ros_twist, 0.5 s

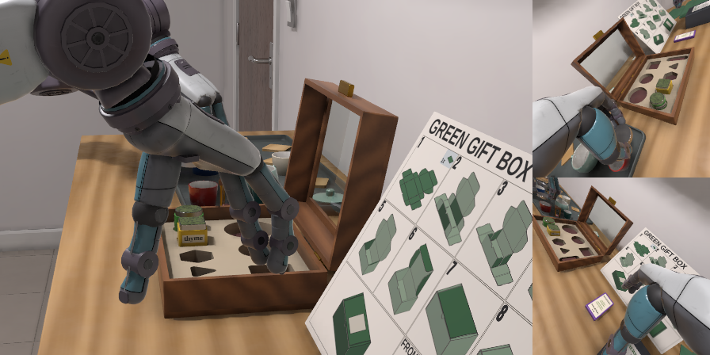R 646 -572 164, 0 0 -100, 88 47 0, 119, tips 21 -14 152, 30 130 154, 6 130 155. L 687 82 118, 0 0 -100, -80 60 0, 39, tips 21 -27 153, 30 -87 155, 5 -87 155. Base. Camera 582 -1235 423, 17 95 -26, 98 -17 1

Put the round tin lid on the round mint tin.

right_twist: {linear: {x: 0.002, y: 0.013, z: 0.000}, angular: {x: 0.00, y: 0.00, z: 0.11}}
right_gripper: {position: 0.119}
right_thumb: {thumb_x: 0.000, thumb_y: 0.000, thumb_z: 0.000}
right_index: {index_x: 0.000, index_y: 0.000, index_z: 0.000}
right_middle: {middle_x: 0.000, middle_y: 0.000, middle_z: 0.000}
left_twist: {linear: {x: -0.021, y: -0.169, z: 0.000}, angular: {x: 0.00, y: 0.00, z: 0.56}}
left_gripper: {position: 0.024}
left_thumb: {thumb_x: 0.000, thumb_y: 0.000, thumb_z: 0.000}
left_index: {index_x: 0.000, index_y: 0.000, index_z: 0.000}
left_middle: {middle_x: 0.000, middle_y: 0.000, middle_z: 0.000}
cmd_vel: {linear: {x: 0.000, y: 0.000}, angular: {z: 0.000}}
